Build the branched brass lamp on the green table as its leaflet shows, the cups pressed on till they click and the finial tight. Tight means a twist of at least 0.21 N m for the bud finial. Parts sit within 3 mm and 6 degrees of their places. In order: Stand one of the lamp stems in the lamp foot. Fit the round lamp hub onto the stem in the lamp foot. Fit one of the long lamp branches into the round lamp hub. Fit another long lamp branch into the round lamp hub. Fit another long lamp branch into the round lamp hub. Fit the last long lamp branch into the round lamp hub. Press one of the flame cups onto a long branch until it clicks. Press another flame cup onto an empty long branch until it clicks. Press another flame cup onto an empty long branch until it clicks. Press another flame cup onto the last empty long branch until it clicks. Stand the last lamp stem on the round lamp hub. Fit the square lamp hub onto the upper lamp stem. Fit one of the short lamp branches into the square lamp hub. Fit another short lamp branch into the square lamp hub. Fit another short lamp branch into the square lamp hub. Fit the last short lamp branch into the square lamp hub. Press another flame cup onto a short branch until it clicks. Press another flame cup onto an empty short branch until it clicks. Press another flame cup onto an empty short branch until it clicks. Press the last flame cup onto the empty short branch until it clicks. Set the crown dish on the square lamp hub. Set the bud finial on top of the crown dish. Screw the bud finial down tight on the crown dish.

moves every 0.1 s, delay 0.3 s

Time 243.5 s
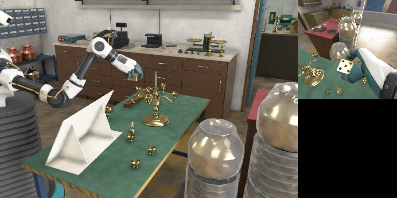C521 R481585548524584549590499457044t515518624i523576625m506577625r490543556l478541551e390605532

B543527500
B545528500
B546528500
B544527500
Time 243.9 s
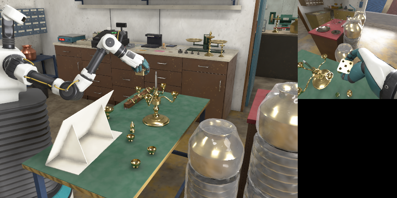C521 R490585569523585548590499457044t515518624i523576625m506577625r490543556l478541551e398605547

B543527500
R495499499 B541525500
R495499497 B537523501
B532520500
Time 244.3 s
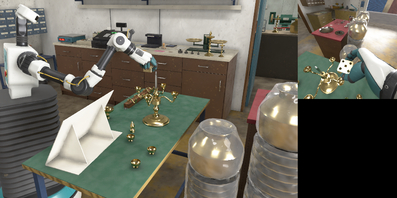C521 R501586589523584549590500457044t515518624i523576625m506577625r490543556l478541551e409605570

B526516500
R495499496 B520512500
B513508500
B506504500
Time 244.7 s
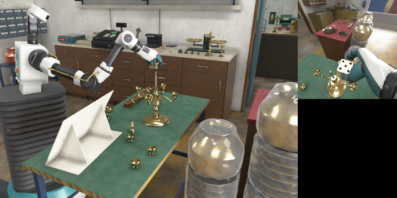C521 R508586605523584548590500457044t515518624i523576625m506577625r490543556l478541551e416604584

hold
R495499496
R496499498501501500500t501522495
hold
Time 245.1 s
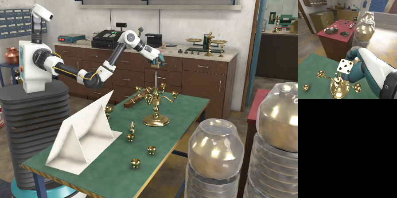C521 R510586608523584549590500457044t515518624i523576625m506577625r490543556l478541551e417605588

hold
R497500499
hold
hold
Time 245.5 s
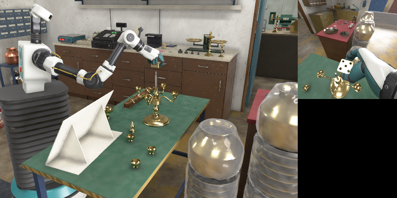C521 R509585608523584549590500457044t514518624i523576625m506577625r490543556l478541551e418604589

hold
hold
R497507500
R498513501501501500500
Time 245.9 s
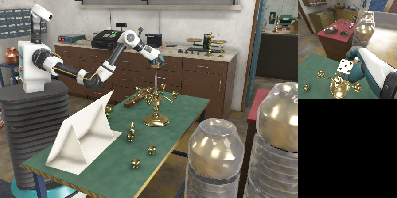C521 R509586608523584549590500457044t514518624i523576625m506577625r490543556l478541551e418605589

R498514499
R497511498
R496506498
hold
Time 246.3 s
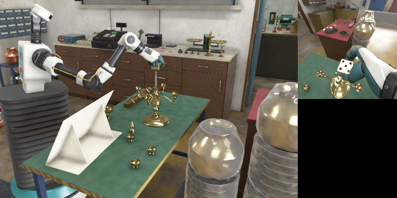C521 R510590609523584549590501456044t514518624i523576625m506577625r490543556l478541551e416607587

Rt503522495
hold
R496499499
R494497507
R492496517500501500500
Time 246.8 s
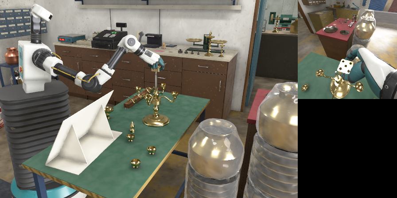C521 R510592609523584549590501456044t514518624i523576625m506577625r490543556l478541551e415608586

R492499523
R494504522
R497508512
R500511502
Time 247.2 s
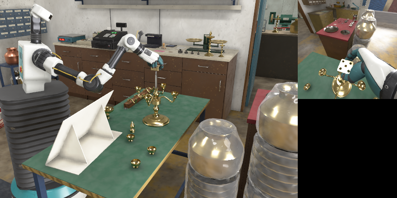C521 R509591614523584549590501456044t514518624i523576625m506577625r490543556l478541551e416609589

R500510497
R499508497
R497506498
R496506498501501499500
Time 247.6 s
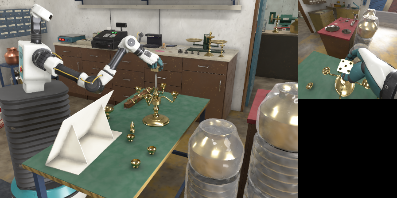C521 R509595619523584549590501456044t514518624i523576625m506577625r490543556l478541551e417612594

R497507498
R497507497
R497507497
R497507498
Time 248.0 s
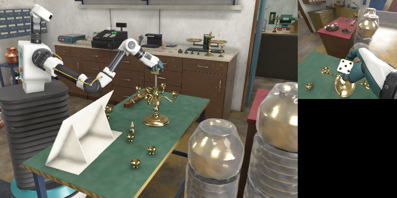C521 R509599619524584549589501455044t514518624i523576625m506577625r490543556l478541551e415614592

R496509498
R497514497
R497524497
R497533497
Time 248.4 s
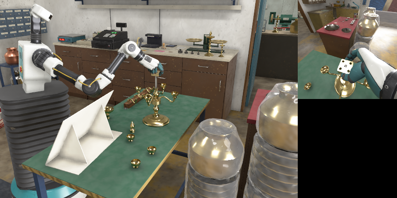C521 R509602619524584549589501455044t514518624i523576625m506577625r490543556l478541551e414616590

R497534497
R497529497t504522495
R497522497
R497514497
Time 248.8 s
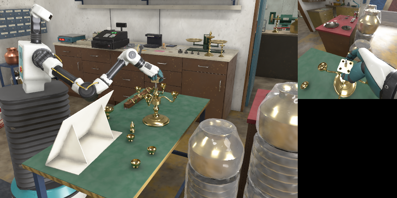C521 R509614619524584549589501455044t514518624i523576625m506577625r490543556l478541551e410620585

R497506497
hold
hold
Rt501517497i500492499m500493498
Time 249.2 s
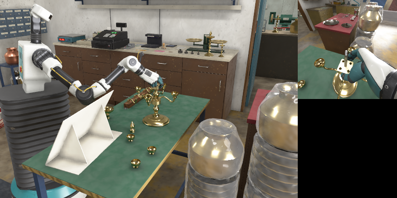C521 R509622619524584549589501455044t515518624i523576625m506576625r490543556l478541551e406624582

Rt500506500i500497500m500497500
Rt500499500i500501500m500501500
Rt500497500i500503500m500503500
Rt500496500i500505500m500505500
Rt500488500i500512500m500512500r500498503l500499502
Rt500490500i500509500m500509500r500497504l501498505
Rt500494500i500505500m500505500r500498506l500499504
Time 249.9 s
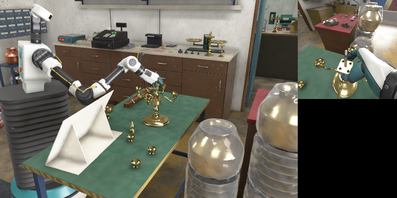C521 R509623619524584549589501455048t515515625i524578625m506578625r490543556l478541551e406624582

hold
Rr500500502l500500502
Rr500500502
Rr500500502
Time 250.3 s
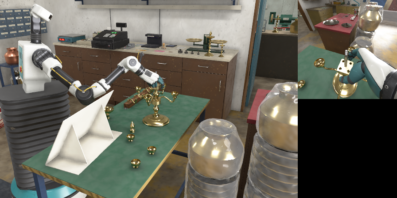C521 R509623619524584549589501455068t515505625i524588625m507588625r490540560l478540555e406624582

Rr500500502l500500502
Rr500500502
Rr500500502
Rl501500501
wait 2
R498499497l500499501
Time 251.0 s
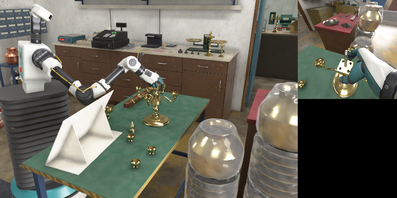C521 R509623619524584549589501455067t515506625i524588625m507588625r490540566l479540559e406624582

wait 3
R494490492
R491481486
R490475481
R489475481
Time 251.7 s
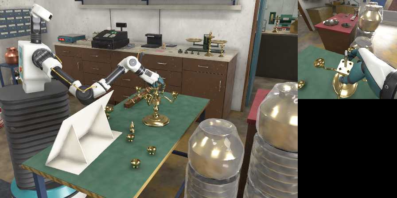C521 R510623619524584549589501455067t515506625i524588625m507588625r490540566l478539560e406624582

R489476482
R490478483
R492486488
hold
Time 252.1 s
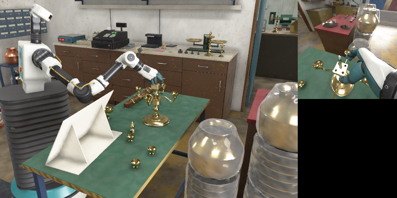C521 R507614613524584549589501455067t515506625i524588625m507588625r490540566l478539560e405617574

R496500496
hold
Rt501506500i497493500m497493500r500499496l501500496
Rt501519500i498494501m497495502
